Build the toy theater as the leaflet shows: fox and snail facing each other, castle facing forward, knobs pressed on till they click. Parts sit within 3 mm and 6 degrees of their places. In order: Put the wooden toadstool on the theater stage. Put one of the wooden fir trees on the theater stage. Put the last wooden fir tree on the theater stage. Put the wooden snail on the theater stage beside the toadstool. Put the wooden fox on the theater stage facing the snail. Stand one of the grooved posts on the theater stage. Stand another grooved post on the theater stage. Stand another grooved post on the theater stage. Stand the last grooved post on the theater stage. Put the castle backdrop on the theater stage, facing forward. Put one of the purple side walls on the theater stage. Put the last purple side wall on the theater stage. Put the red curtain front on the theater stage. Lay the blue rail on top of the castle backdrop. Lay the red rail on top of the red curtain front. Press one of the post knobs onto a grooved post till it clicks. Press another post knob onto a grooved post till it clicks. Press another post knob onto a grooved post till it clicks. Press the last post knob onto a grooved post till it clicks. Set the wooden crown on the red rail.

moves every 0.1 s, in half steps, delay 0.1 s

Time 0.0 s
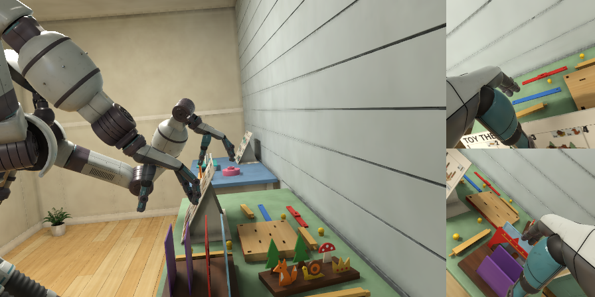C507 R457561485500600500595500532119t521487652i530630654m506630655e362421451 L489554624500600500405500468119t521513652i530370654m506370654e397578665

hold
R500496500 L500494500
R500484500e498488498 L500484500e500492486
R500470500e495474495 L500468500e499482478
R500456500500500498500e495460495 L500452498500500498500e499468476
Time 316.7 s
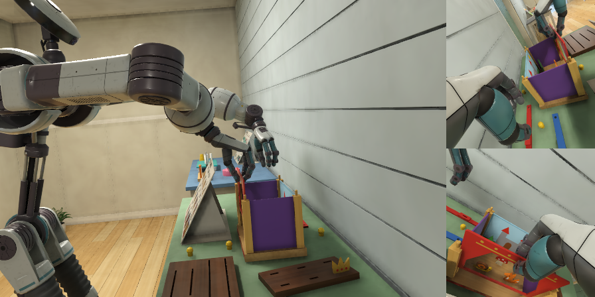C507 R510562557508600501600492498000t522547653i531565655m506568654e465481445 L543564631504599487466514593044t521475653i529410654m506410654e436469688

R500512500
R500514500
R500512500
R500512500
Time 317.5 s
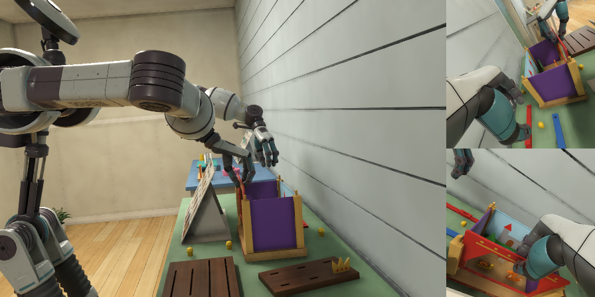C507 R510567557508600501600492498000t522547654i531566655m506568654e465484446 L543564631504599487466514593044t521475653i529410654m506410654e436469688

R500514498e502502502
R500512498
R500510500
R500510500
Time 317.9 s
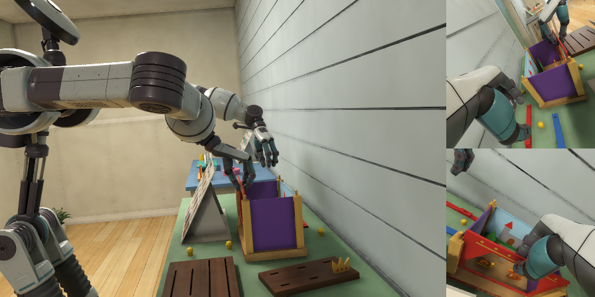C507 R510570557508600501600492498000t522547654i531566655m506568654e466485446 L543564631504599487466514593044t521475653i529410654m506410654e436469688

R500512500
R500512500
R500510500
R500512500
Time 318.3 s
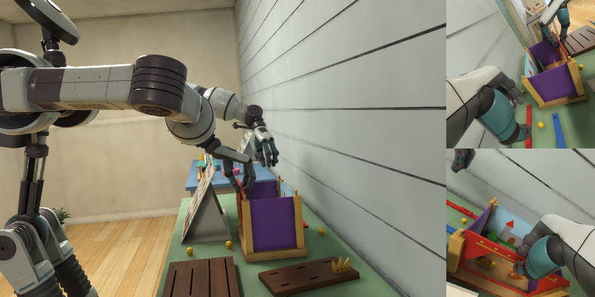C507 R510572557508600501600492498000t522547654i531566655m506568654e466487446 L543564631504599487466514593044t521475653i529410654m506410654e436469688

R500514500
R500514500
R500512500
R500512500
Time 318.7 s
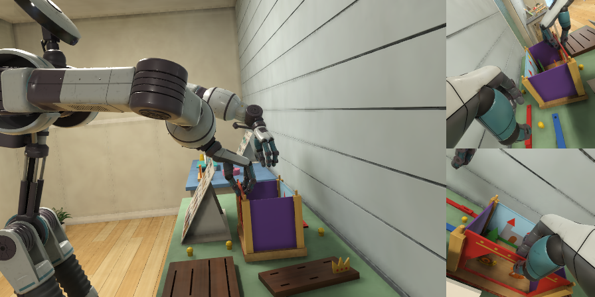C507 R510575557508600501600492498000t522547654i531566655m506568654e466488446 L543564631504599487466514593044t521475653i529410654m506410654e436469688

R502510500
R502510500
R502510500e500498502
R500512500
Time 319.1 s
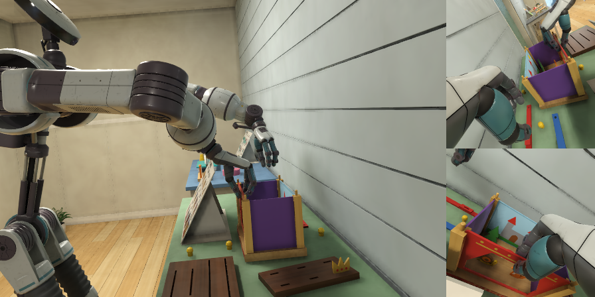C507 R510577557508600501600492498000t522547654i531566655m506568654e466490447 L543564631504599487466514593044t521475653i529410654m506410654e436469688

R500510502
R498512502
R500508502
R500500500
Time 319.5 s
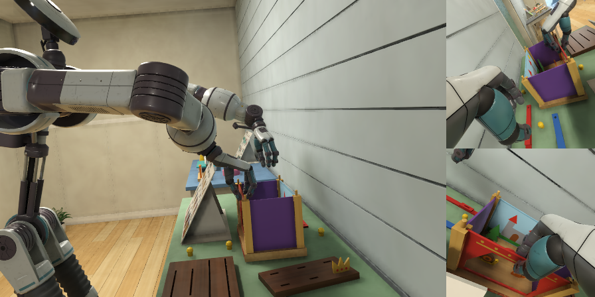C507 R510579557508600501600492498000t522547654i531566655m506568654e466490447 L543564631504599487466514593044t521475653i529410654m506410654e436469688

hold
hold
hold
L500500500
hold
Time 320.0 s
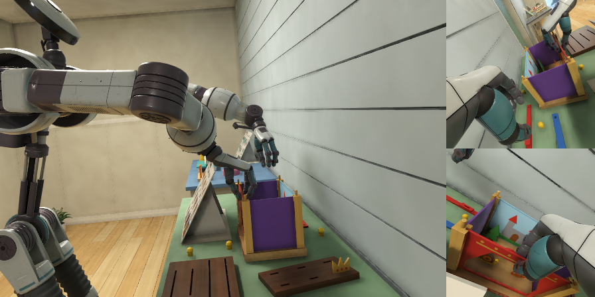C507 R510579557508600501600492498000t522547654i531566655m506568654e466490447 L543564631504599487466514593044t521475653i529410654m506410654e436469688

Rt502509497i499493498m500497499 L500500500500502500500
Rt500502500i500498500m500499500 L498502502500508500500
Rt500499500i500501500m500501500 L494506504502514500500
L490508506502520500500
R500498500t500500499i500504501m500501500 L488508508502526500500
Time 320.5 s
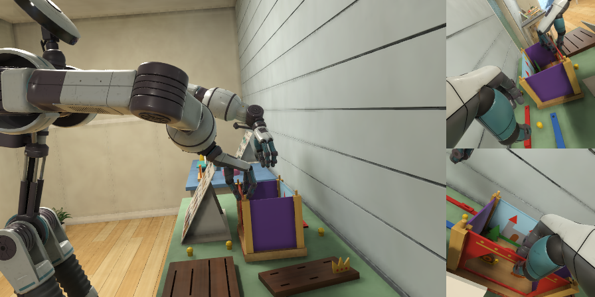C507 R510579557508600501600492498002t522545654i530566656m506569654e466490447 L542564632504599487472513595044t521475653i529410654m506410654e437470687

R500488500t500500499i500503500m500502500 L484508508502532500500
R500474500t501498499i501510501m500504500 L482508506504536500500
R500460502t500493500i500511498m500507500 L480508507504538500500
R498448500t500490500i500519497m500510500e500468494 L480512509504538500500
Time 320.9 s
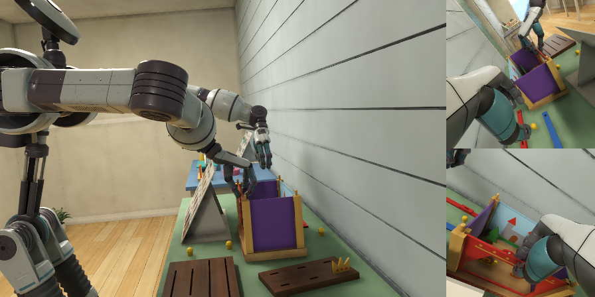C507 R510575557508600501600492498006t522543653i530568656m506572654e465489447 L539566633502599488494512599044t521475653i529410654m506410654e439472685

R500436496i499511497m500510500 L480514511504538502500
R500426488500496500500t500496500m500505500 L482512510506540502500
R495434466500490498500i500500501e477456451 L482512508506540500500
R491446442500484496500 L480514507506540500500
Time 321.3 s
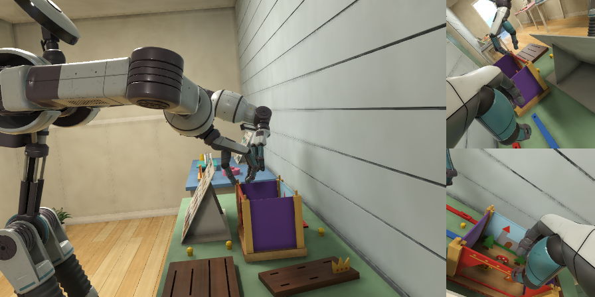C507 R510562556508600501600492499027t522534653i530582654m506582654e465483444 L535568636499600491521509597044t521475653i529410654m506410654e443475680

R486464424500480494500 L480512505504540500500
R480482414500478494500e435484400 L482516504504540500500
R478494411500478494500 L482522506504538500500
R480496410502476492500e415492396 L484526506506538500500
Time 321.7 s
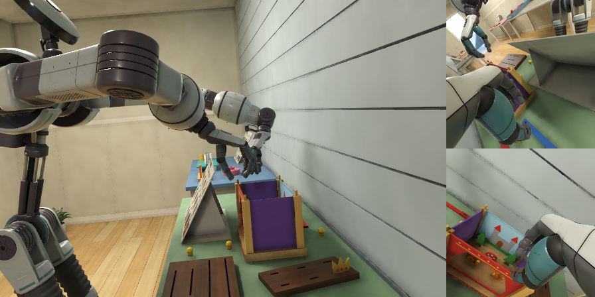C507 R507556541513599502598487513027t522534653i530581655m506581654e455477427 L531571637498600493547507588044t521475653i529410654m506410654e447477676

R484502408502476492500 L482532506504540500500
R488508408502478492500 L482536502504540500500
R488518412504480490500e406512416 L482542502504540500500
R488524420506482490500 L484544500504540500500e521512469
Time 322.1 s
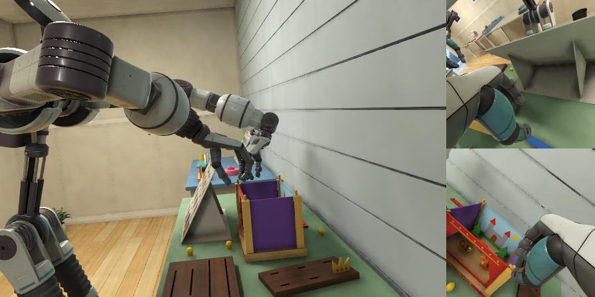C507 R504556523518598505594481529027t522534653i530581655m506581654e437477407 L527578639498600496569504572044t521475653i529410654m506410654e451480671

R492526428506484490500 L486544502502540498500
R496524436504488492500 L486540502502538498500
R497520446504488492500 L484542502502538498500
R497516452504490492500 L482542504502538500500
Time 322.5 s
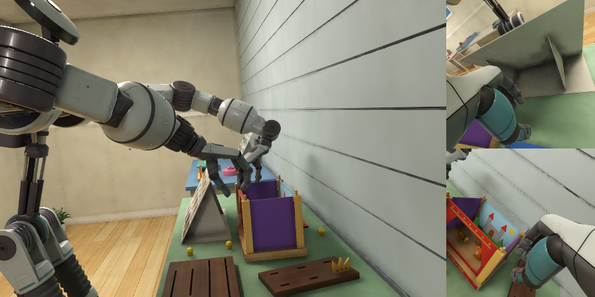C507 R503561509524596510589474538027t522534653i530581655m506581654e420480394 L524586639498600498586503551044t521475653i529410654m506410654e454483666

R497514460504492494500 L482540504502538498500e506520488
R499512468502494496500 L484538502502536498500e500524494
R500506484 L486536504502534498500
R500504494 L486534506502530500500
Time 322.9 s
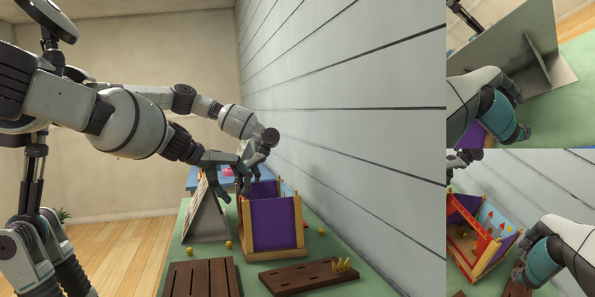C507 R502563501528595513585469542027t522534653i530581655m506581654e410481389 L521594640499600498596501527044t521475653i529410654m506410654e455486664

L488528506502526498500
L492522504502522498500
L492520500502518498500
L492516498502514500500
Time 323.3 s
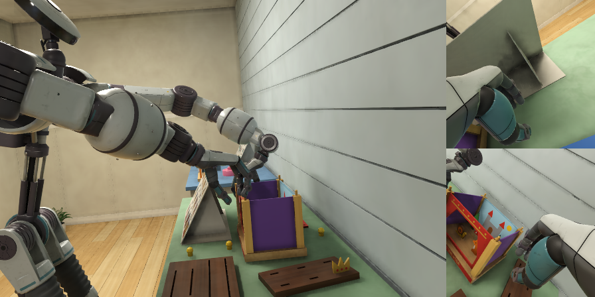C507 R502563501527595513585470542027t522534653i530581655m506581654e409481389 L519600641500600499600500509044t521475653i529410654m506410654e455488663

L496508498
hold
L500500500500500500500
hold
hold
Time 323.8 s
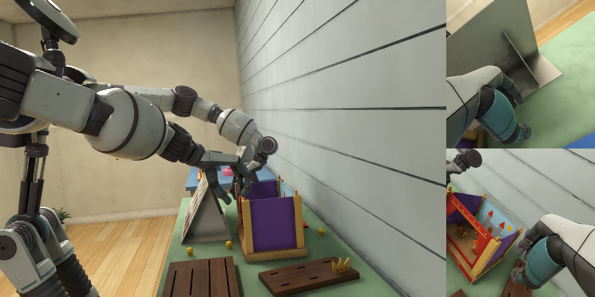C507 R502564501527595513585470542027t522534653i530581655m506581654e409481389 L518601641500600500600500504044t521475653i529410654m506410654e456489662

B506500500
B520500500
B536500500
B545500500
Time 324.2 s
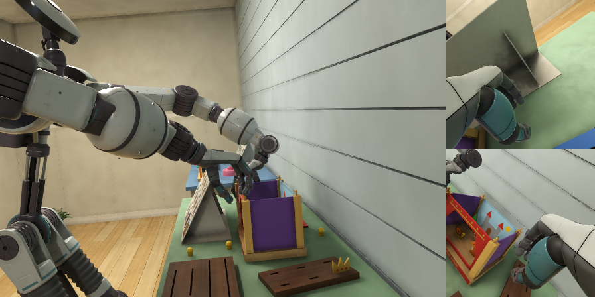C507 R505562501528595513585469542027t522534653i530581655m506581654e412482389 L521600641501600500600499504044t521475653i529410654m506410654e458489662

B544500501
B533500501
hold
hold
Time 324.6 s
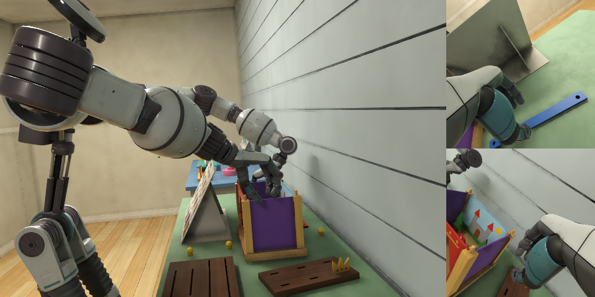C507 R525565503526596513586471542027t522534653i530581655m506581654e429482390 L540603642499600500600501504044t521475653i529410654m506410654e475489663

hold
hold
hold
R512510502
